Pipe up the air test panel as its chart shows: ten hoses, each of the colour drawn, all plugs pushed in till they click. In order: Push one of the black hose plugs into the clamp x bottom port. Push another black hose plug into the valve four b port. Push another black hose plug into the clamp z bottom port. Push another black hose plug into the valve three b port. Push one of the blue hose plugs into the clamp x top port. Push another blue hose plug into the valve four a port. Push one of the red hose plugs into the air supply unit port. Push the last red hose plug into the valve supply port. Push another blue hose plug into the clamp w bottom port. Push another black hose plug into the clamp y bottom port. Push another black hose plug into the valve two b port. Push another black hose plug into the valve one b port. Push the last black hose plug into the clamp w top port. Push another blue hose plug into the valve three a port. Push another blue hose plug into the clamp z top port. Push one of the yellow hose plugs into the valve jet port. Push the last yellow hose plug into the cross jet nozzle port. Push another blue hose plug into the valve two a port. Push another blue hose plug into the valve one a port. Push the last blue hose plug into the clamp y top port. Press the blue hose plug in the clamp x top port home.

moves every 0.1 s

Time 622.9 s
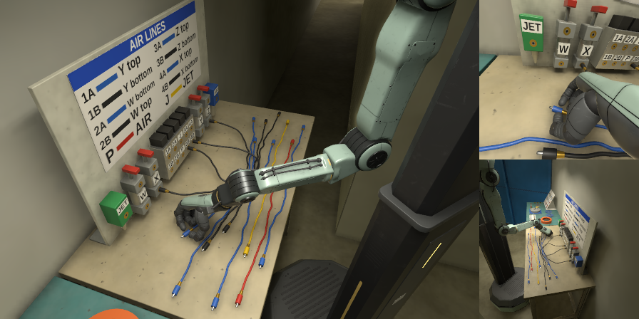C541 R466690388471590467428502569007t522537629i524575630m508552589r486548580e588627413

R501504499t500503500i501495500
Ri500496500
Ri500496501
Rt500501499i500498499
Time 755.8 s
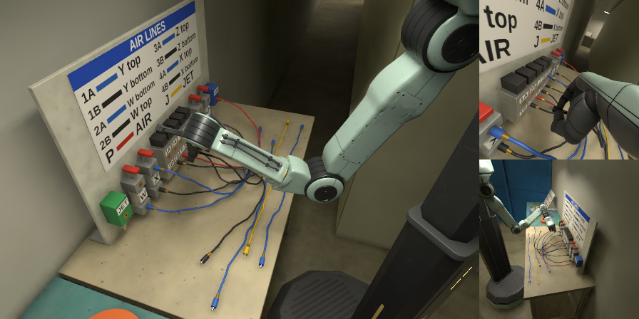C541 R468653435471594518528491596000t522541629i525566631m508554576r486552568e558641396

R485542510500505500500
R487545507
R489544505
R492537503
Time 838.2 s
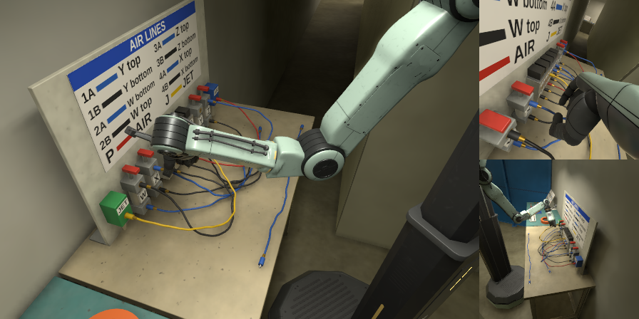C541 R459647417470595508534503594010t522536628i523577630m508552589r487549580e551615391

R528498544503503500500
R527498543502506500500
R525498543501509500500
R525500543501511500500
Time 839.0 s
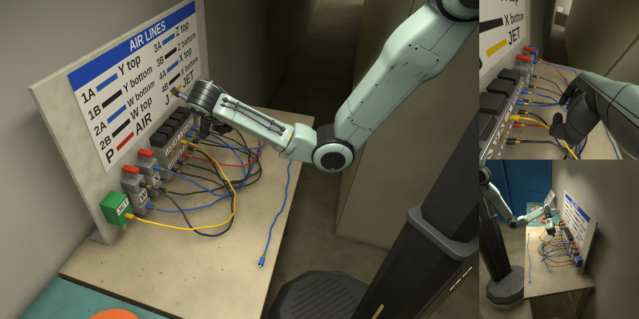C541 R481646456472594518560503580010t522536628i523577630m508552589r487549580e563620404

R521499543501513500500
R521499543501512500500
R522500543501512501500
R523501542501513501500
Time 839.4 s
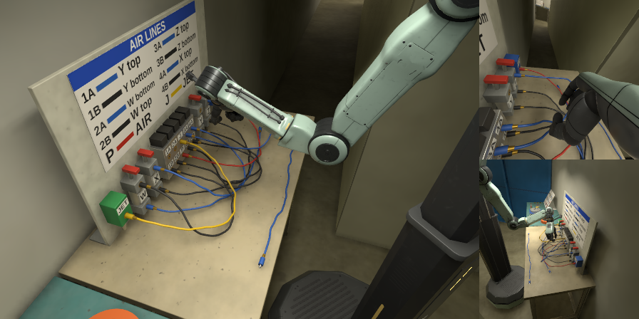C541 R491646476474594523574503568010t522536628i523577630m508552589r487549580e563620410

R524501543501513501500
R524501544501513501500
R524500544501513501500
R525500544501513500500
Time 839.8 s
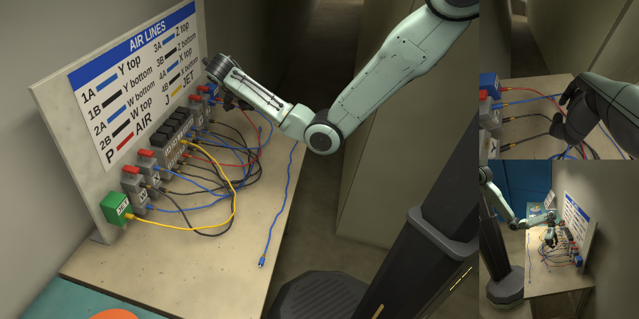C541 R502646496478593528585504552010t522536628i523577630m508552589r487549580e562618418

R525501544501513500500
R526504542502513501500
R528509537502514501500
R533515529502516501500
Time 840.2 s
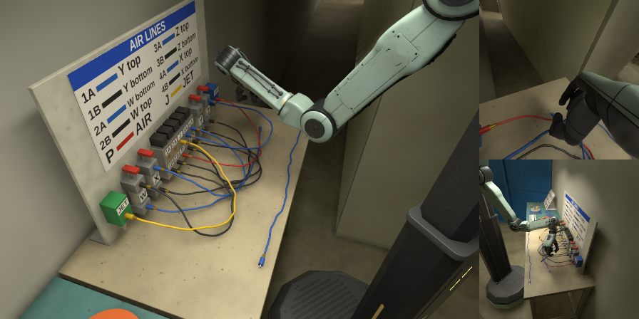C541 R514649514483593534594505532010t522536628i523577630m508552589r487549580e561615427

R536521520502517501500
R535527510502517501500
R532529502502516501500
R525526498502513501500
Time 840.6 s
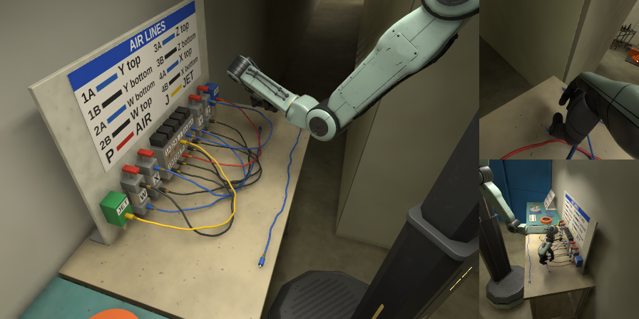C541 R528660519490592539599506511010t522536628i523577630m508552589r487549580e565616430

R518520497501509500500
R508510498
R501502500500501500500
R500499500
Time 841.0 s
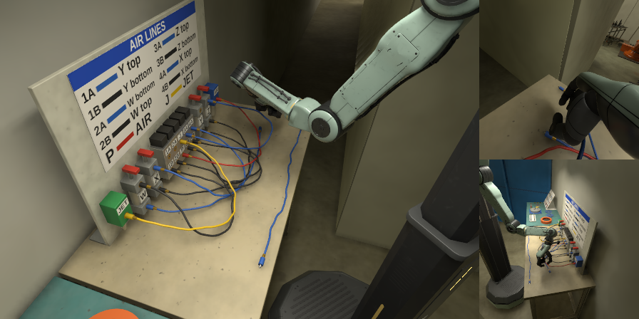C541 R533665518493591541600507502010t522536628i523577630m508552589r487549580e567617429

hold
hold
hold
hold
R499512500501502500500
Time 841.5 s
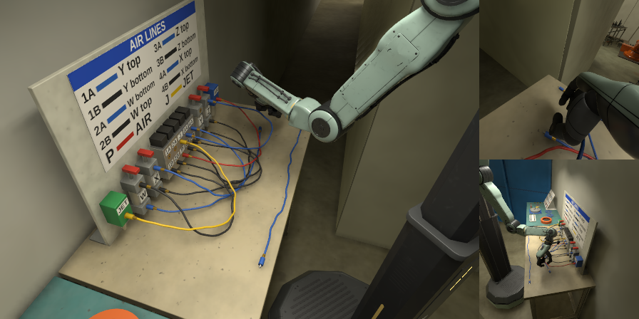C541 R533665518493591541600507502010t522536628i523577630m508552589r487549580e567617429

R499523499501503500500
R499527500501503500500
R498528501502503500500
R497529501502504500500
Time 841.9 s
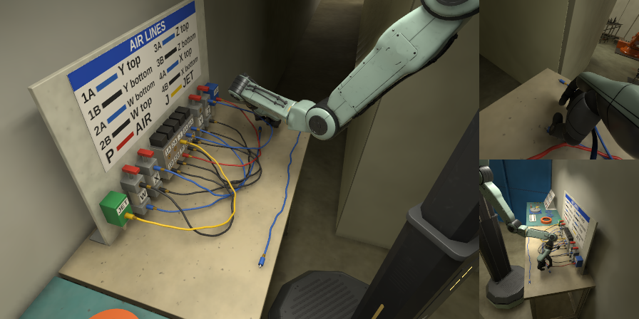C541 R532678519496590543600506497010t522536628i523577630m508552589r487549580e565615431

R495527500501504500500
R487521500501502500500
R480514501501501500500
R484509501
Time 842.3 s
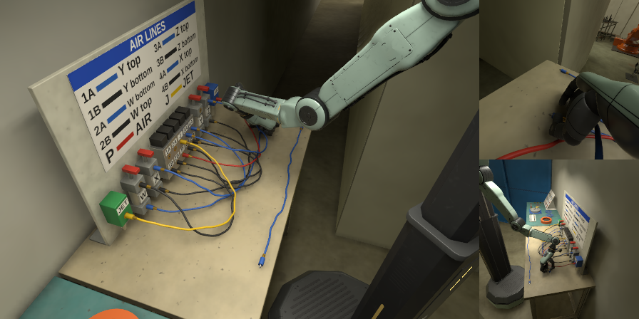C541 R526686519498589545600506493010t522536628i523577630m508552589r487549580e558611435

R492508500
R497508500
R499508500
hold
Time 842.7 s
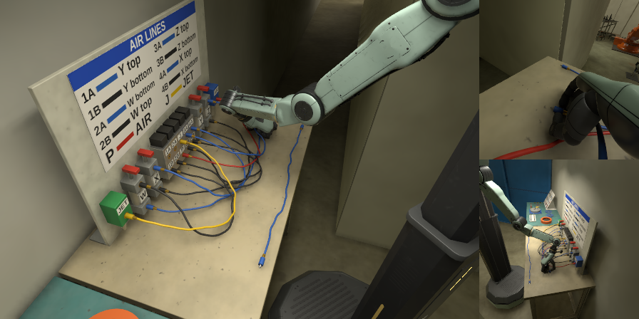C541 R525690519497589545600506493010t523536628i523577630m508552589r487549580e555608437

Rt499500501
Rr500499501
hold
Rt500502500i500499501
R500502500t500505500i500496501r500500499
R499503500i500496500
